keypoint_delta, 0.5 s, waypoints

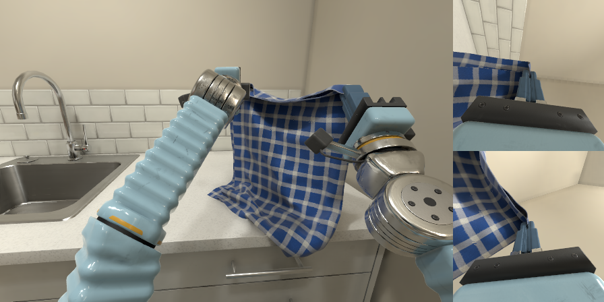R 225 4 366, 10 -57 82, -7 -82 -56, 3. L 19 -12 537, 15 -11 98, -2 -99 -11, 3. Camera 1201, 0 29 96, 100 0 0

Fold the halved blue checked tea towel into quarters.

R520552543503518509504524517 L512549551518540501517531495
